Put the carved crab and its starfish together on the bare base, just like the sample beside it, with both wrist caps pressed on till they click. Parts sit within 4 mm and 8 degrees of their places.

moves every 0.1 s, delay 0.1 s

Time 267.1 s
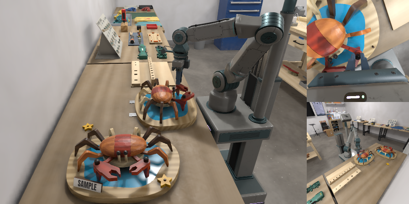C530 R533620510500600500538500593015e612545475

hold
R499501501
R500501501
R500502501
R500502500
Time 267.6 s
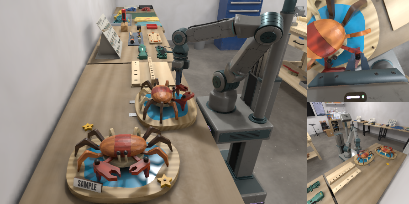C530 R532621511500600500538500593015e611545475

R500502500
hold
hold
R500502500
R500503500
hold
R500504500
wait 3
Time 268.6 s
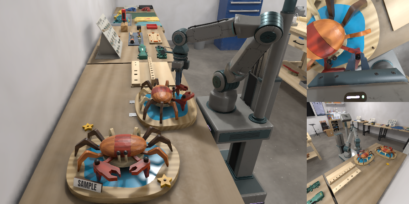C530 R532621511500600500538500593015e611545475

R500502500
R500501500
R500499500
R500498500
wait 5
R500500501500498500500
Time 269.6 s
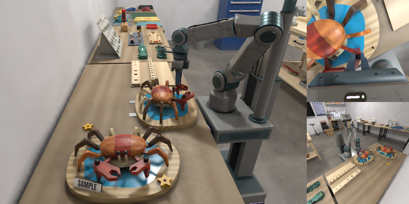C530 R532621511500600500538500593015e611545475

R499500502500497500500
hold
R499501501500499500500
Re499501497
R500502500
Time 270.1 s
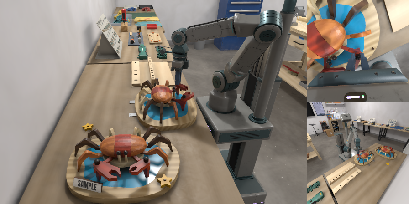C530 R532621511500600500535500594015e611544477

hold
hold
R500501500500500500514
R500501500500500500511
hold
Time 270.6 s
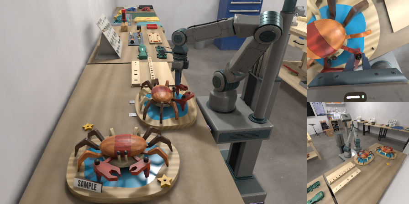C530 R532621511500600500535500594027e610544476

hold
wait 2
R500495501
R500489501
R500482500
R498478498500499500503
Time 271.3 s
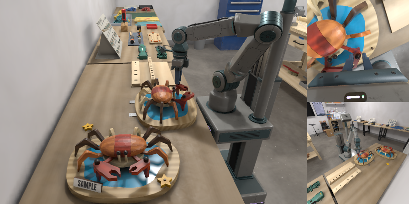C530 R532618511500600500535500594026e611544476

R485480490500497500500e494497502
R471486482500494501504
R461493475500492502500e477492509
R458497473500491502505
R457500473500491502500e469494507
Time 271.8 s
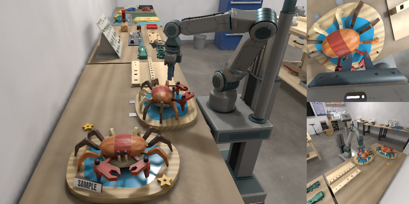C530 R520611503498600500526500597038e606542479

R456501473500491502503
R456501472500490503500
R456501472500490503504e466505494
R456501472500491503500
R456502471500491503505
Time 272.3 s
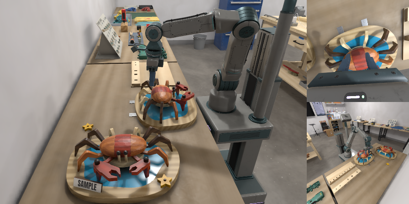C530 R497611489495600500509500600045e589541480

R457503472500491503500
R457505473500491502500
R458507474499491502500
R459510475499492502503
R460511476499493503500
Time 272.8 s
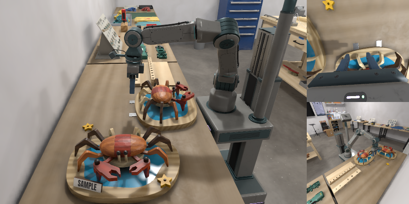C530 R475613475492600499494500600053e570550473

R460514476499493503500
R462515476499493503500
R463516477499493502504
R463517477500494502500
R462517478500494502500
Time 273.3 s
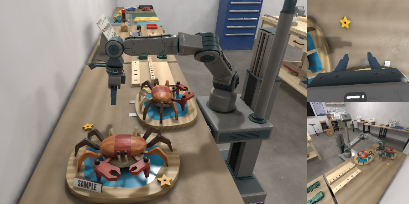C530 R456620463488599497481500598057e552562470

R462517477499493502500
R463517477499493502503
R467518480499495502500
R473519484499497502500
R481518490499498501500
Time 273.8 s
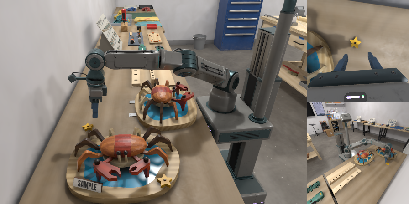C530 R438628452486599496471500596060e533579473

R487516494
R491512496
R494509498
R497505499
hold
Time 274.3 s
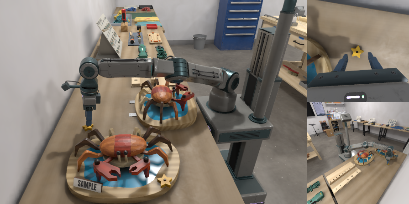C530 R432635449486599495470500595060e524589476

hold
hold
R499502500500500500503
R499505500500500500497
R498510500
R499512499
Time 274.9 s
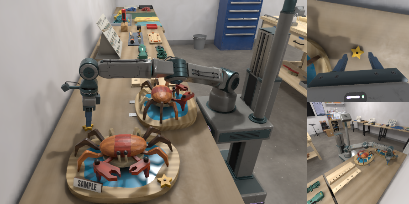C530 R432636449485599495470500595056e524589476

R499513500
R499512500500500500497
R498510500
R499508500
R499504500
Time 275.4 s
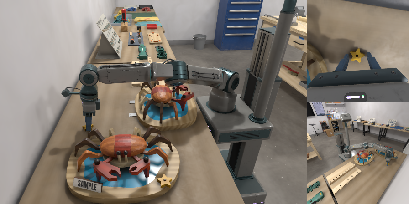C530 R431642449485599495470500595054e524592475

R500501500
hold
hold
R500499500500500500494
hold
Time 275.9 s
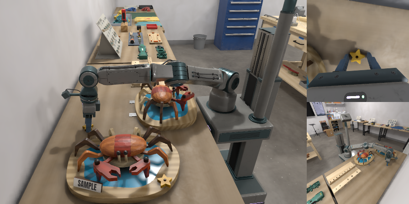C530 R431643449485599495470500595054e524592475

R500500500500500500494
hold
R500500500500500500494
hold
R500500501500500500494
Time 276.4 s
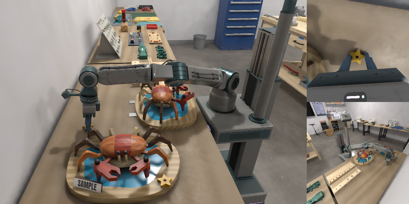C530 R431643449485599495470500595040e524592475

hold
hold
hold
R501495500
R502489500
R503481501
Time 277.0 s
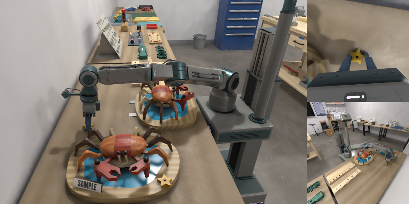C530 R431643449486599495470500595040e524592475

R505477503
R511474508500498500500
R520473514500495500500
R528472520500493500500
R532473524500491500500e538455495
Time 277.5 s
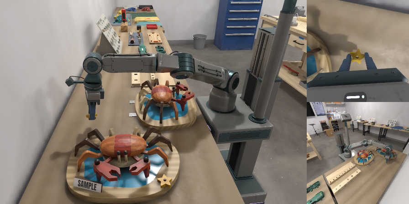C530 R437630453485599494466501594040e530582474

R535474526501491500500
R535474527501491500500
R535476527501491500500
R535479528501490499500
R537483529501488499500
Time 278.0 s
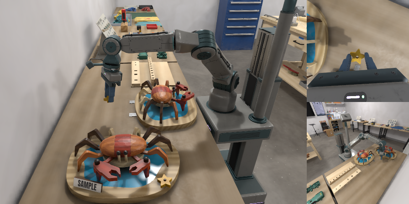C530 R455617466486599492451500587040e549561473

R537486531500485499500
R538490533500483500500e533467527
R539493534500482500500
R540496534501482500500
R540497533501482499500
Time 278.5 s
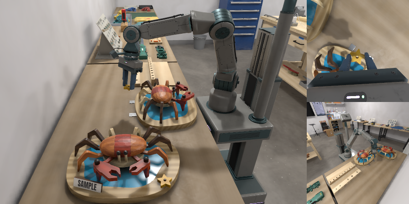C530 R475611483489599488428500570040e567543485

R539497534501482499500
R539496534500482500500e530476551
R539496533500482500500
R539497532500483499500
R537500529501484499500e521490590
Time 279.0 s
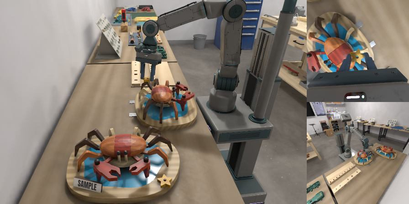C530 R495610500493599485410500543040e583531509

R536500526501485499500e518499595
R537499526500485500500
R540500525500485500500
R542502526501485499500
R544503526501485499500e528519552
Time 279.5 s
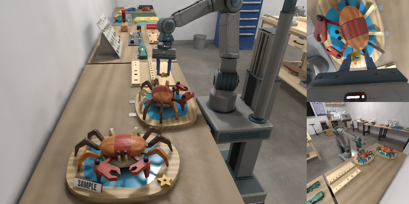C530 R515610514497599484401500516040e594532554

R544505523501485499500
R541509521500486499500
R532514517500489499500e520518528
R521519510
R512521505501498499500
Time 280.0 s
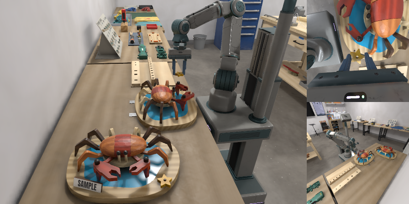C530 R535615524501599485400500493040e608542577

R506521502
R503518502
R502514501
R501509500e501499497
hold
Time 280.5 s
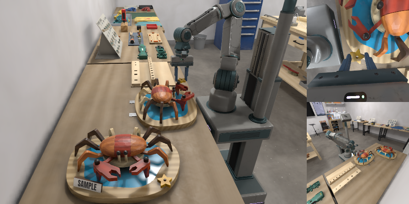C530 R538624525502599486400501492040e609544579

hold
hold
hold
R500503500
R500506500
R500509500
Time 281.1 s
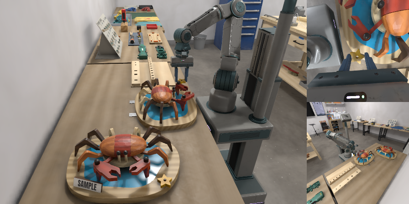C530 R538625525502599485400501492040e609543578

R501511500
R500513500
R499512500
R499510500
R500507500
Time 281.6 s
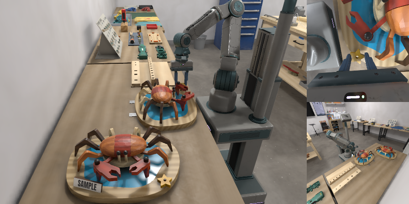C530 R538631525502599486400501492040e607543577

R500504500
hold
hold
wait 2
R501501500
hold
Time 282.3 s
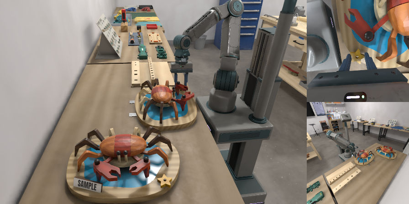C530 R538633525502599486400501492040e606542577

R501502500e500497497
R500503500
R500504500
R500503500
R500503500
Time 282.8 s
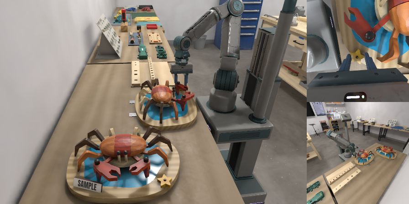C530 R538634525502599485400501492040e606541576

R500503500
R500503500
R500503500
R500503500
R500503500
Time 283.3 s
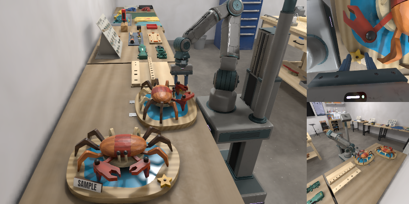C530 R538636525502599486400501492040e605541576

R500503500
R500503500
R500503500
hold
R500500500
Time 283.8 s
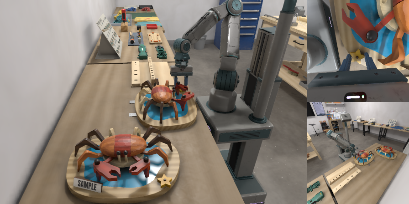C530 R538637525502599485400501492040e604541575

hold
hold
hold
hold
hold
R500500500500500500516
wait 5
R500495501
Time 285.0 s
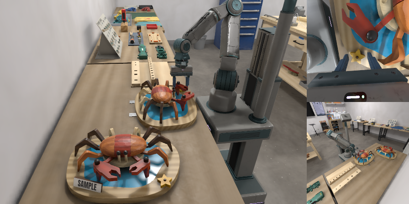C530 R538637525502599486400501492056e604541575

R500490502
R500484503
R499480503500501500503
R497474505498501500500
R494469509497501500513e511508510
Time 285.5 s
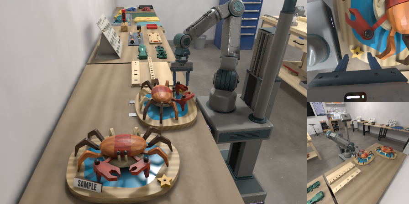C530 R537630526502599485400501493059e607543578

R490465515494502500500
R485461518491504500510
R483460521489504499500e504511514
R482460521489504499507
R483464519490504500500
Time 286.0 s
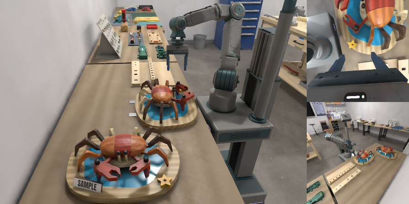C530 R532613534501596473400500498079e612548585

R485468518492504500504
R488475514494503500500
R491482508495502500500
R495491504
hold
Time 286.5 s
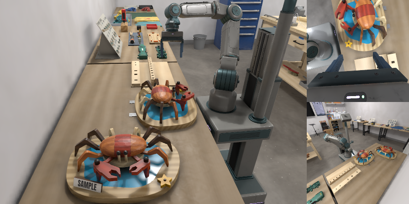C530 R525597542499591459400500504090e610552589

hold
hold
R501501494501497500497
R502502486502494501490e496495495
R504503477504491502500
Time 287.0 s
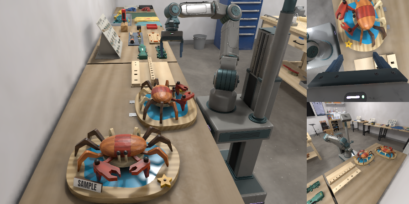C530 R525597541500592460400500501080e609552590

R506503471505488502491
R506504466506485503500
R506505463506484503492
R507505462507483503500e481488486
R507505461507483503491
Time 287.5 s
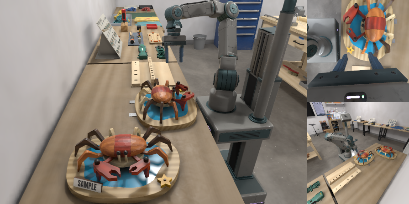C530 R527599526503595469402497480063e603548586

R506505461507483503500
R507505462506483503491e479487479
R507505462506483502500
R507504461506483503492
R506504461506483503500e483486469
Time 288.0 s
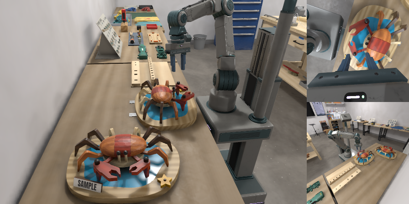C530 R531602504506599484415497448036e592541575

R506505462507483503492
R505507463507484503500
R504509466505485503500
R504515469504487503500e495489466
R504520470503489503497
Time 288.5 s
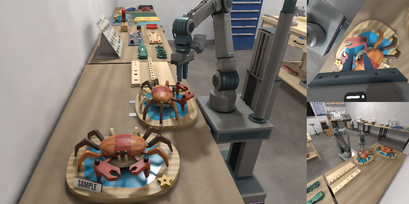C530 R534605485504600497434500425029e584534558

R503522474502491503500
R502521480501493502500
R501518489500496501500
R501515496
R500512500
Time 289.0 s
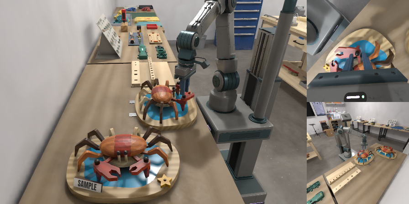C530 R535616475501600501444501417026e584530543

R500510501e503499494
R500508500
R500506500
hold
hold
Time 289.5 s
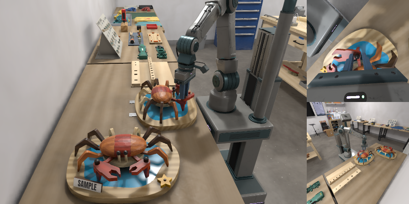C530 R535620475501600500443500417026e585529540

hold
R499500500500500500503
hold
R500501500500500500495
hold
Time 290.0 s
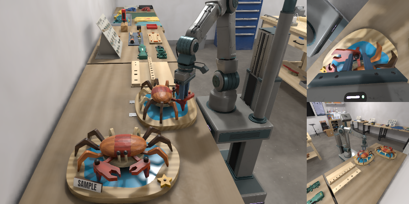C530 R535620475501600500444501417026e585529539

hold
R500500500500500500476
hold
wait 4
R500498500
R500497500
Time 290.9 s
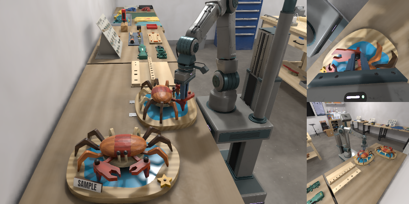C530 R535621475501600500444500417015e585529539

R499498500500501500500
R499499499500502500500
R499500499500502500500
R500501500
R500502500
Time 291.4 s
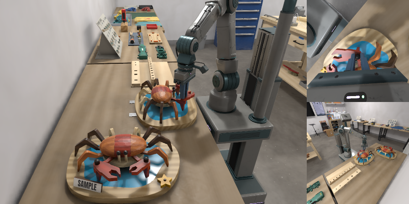C530 R534620475501600500442501419015e585529539

hold
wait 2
R500501500
R500501500500500500514
R500501500500500500512
hold
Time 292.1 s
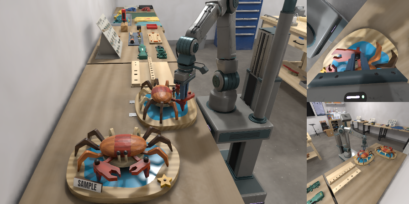C530 R534621475501600500442500419024e585529539

R500500500
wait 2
R500495500
R500490500
R500485501
R500481500500500501514
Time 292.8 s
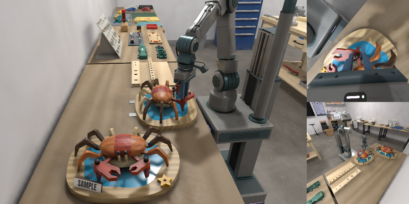C530 R534619475501600500442500419027e585529540

R501475496e501501506
R503470490500500500537
R506466483
R508464478500500499526
R508465476
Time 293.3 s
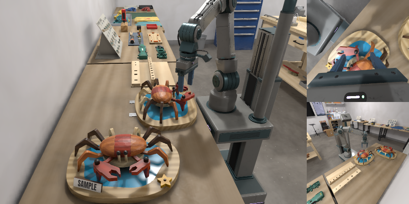C530 R535607472500600500442500419073e584530543

R507470477500500500513e507497481
R505476483
R504483488
R502491494
hold
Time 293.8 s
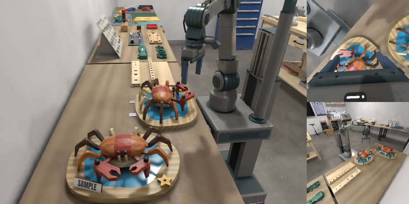C530 R539592461500600500442500419110e587529535

hold
hold
hold
hold
hold
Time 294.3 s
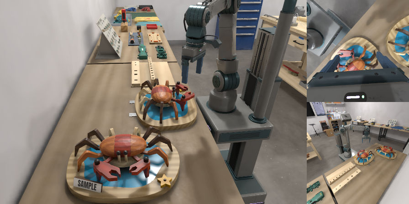C530 R539590460500600500442500419110e587529535

hold
hold
hold
hold
hold
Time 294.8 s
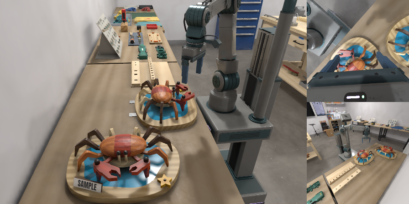C530 R539590460500600500442500419110e587529535

done
